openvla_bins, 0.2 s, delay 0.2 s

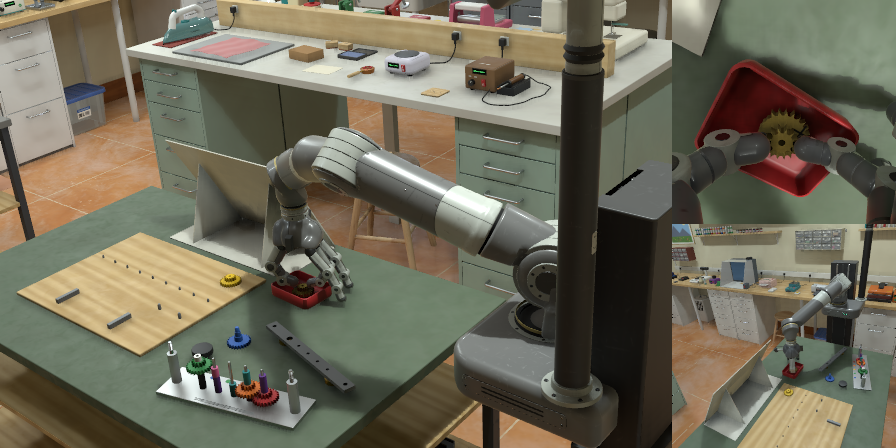R -74 140 2070, 9 90 42, 96 3 -27, 19, tips 0 -24 159, 30 97 175, 0 19 160, -30 96 175. Base. Camera 1042, -8 -90 -43

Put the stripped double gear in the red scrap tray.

128 128 128 128 128 128 7 128 126 129 128 129 127 128 131 130 128 129 128 128 128 128
